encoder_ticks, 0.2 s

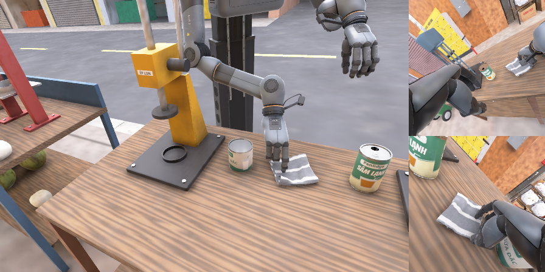R joints 12 13 -38 76 -21 -63 76, 570 -145 21, 3 -1 -100, 90 -44 3, 18, tips 14 29 123, 27 90 125, 6 39 105, -12 37 102. L joints 6 39 -32 128 15 -67 32, 509 129 233, 12 -5 -99, -93 33 -13, 40, tips 17 -18 124, 26 -75 125, 6 -75 125, -15 -75 121. Torso joints 706. Camera 1048 -492 502, -81 20 -55, 30 95 -10
2188,2192,1613,2909,1812,1332,2915,18,14,29,123,27,90,125,6,39,105,-12,37,102,2111,2489,1683,3505,2218,1285,2408,40,17,-18,124,26,-75,125,6,-75,125,-15,-75,121,706

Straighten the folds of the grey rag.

2189,2193,1611,2907,1813,1332,2917,17,14,30,123,28,90,125,6,38,105,-12,37,102,2111,2489,1683,3504,2218,1285,2408,40,17,-18,124,26,-75,125,6,-76,125,-16,-76,121,706
